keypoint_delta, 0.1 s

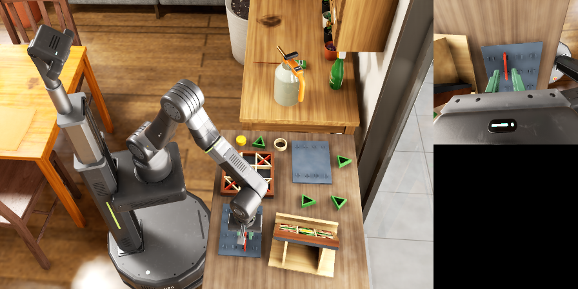R 15 1464 713, 0 100 1, -100 0 9, 26. Base. Camera 2343, -5 79 61, 100 6 0

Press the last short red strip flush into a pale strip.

R501502500499499496500499497 B500500500
